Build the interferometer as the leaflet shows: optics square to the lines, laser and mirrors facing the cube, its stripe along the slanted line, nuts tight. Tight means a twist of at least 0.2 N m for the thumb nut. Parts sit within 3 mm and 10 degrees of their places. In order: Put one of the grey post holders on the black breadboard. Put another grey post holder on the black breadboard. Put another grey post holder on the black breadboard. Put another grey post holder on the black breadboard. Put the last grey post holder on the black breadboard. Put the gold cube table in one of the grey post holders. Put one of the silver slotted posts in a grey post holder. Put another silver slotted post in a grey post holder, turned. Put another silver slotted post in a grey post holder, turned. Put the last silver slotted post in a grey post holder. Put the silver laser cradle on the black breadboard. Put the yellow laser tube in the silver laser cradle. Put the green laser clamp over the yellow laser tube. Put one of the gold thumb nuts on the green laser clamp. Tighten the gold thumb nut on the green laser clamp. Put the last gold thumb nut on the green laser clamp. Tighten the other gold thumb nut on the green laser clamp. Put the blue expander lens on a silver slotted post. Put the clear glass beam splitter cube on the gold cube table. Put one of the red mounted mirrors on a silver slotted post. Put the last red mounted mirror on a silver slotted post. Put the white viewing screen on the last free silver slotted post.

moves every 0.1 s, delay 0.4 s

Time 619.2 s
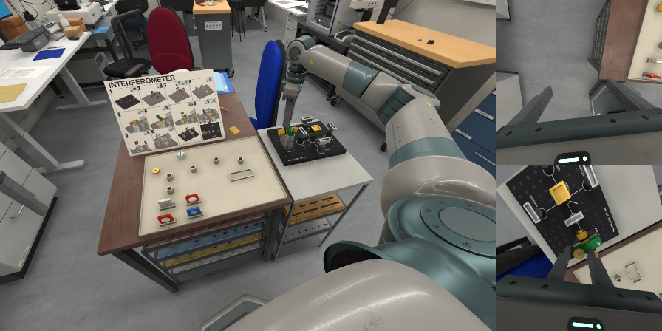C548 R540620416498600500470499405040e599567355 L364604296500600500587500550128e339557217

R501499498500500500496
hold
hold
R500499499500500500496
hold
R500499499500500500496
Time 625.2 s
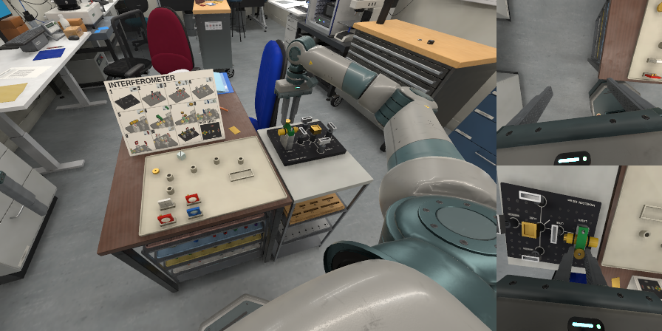C548 R540620416498600500404499474025e599569355 L364604296500600500587500550128e339557217

R500499499500519500500
R500499499500519500500
R500499499500519500500
R500499499499519500500
R500499499499519500500
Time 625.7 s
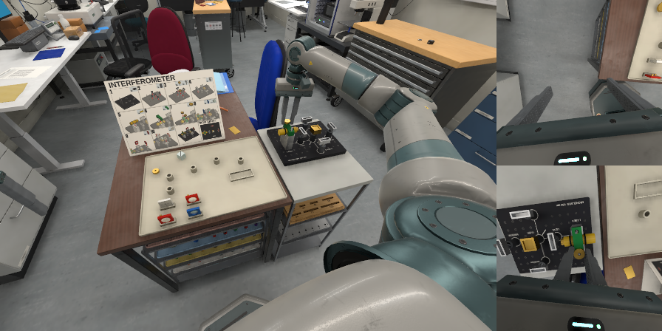C548 R540620416498600501400498503025e599569355 L364604296500600500587500550128e339557217

R500499499500520500500
R500499499500520500500
R500499499500517500500
hold
hold
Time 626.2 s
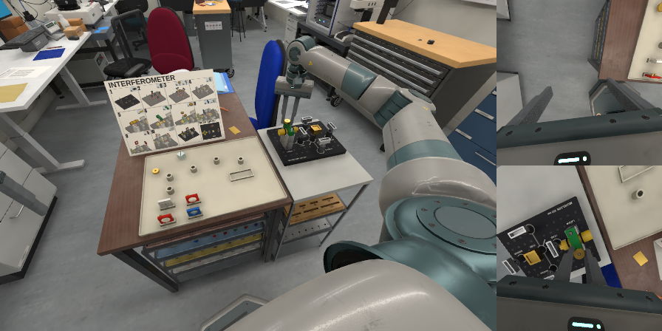C548 R540620416499600500405499531025e599570355 L364604296500600500587500550128e339557217

hold
hold
R500499499500507500500
R500499499500521501500
R500499499500535501500
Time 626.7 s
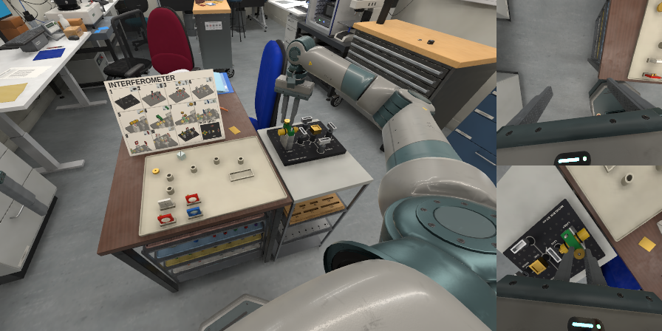C548 R540620416499600501413499550025e599570355 L364604296500600500587500550128e339557217

R500499499500542501500
R500499499499545500500
R500499499499545500500
R500499499499546500500
R500499498499545500500
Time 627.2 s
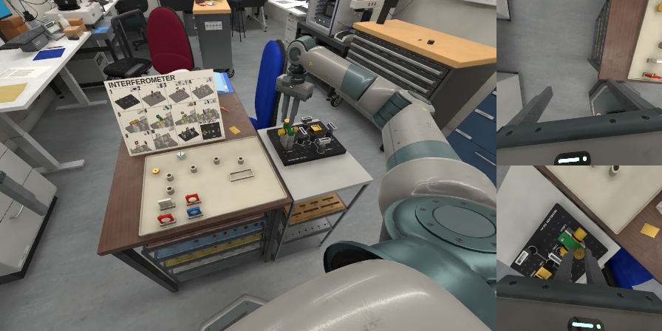C548 R540620415498600501429498571025e599570355 L364604296500600500587500550128e339557217

R500499498499545500500
R500499498499538500500
R500499498500525500500
hold
hold
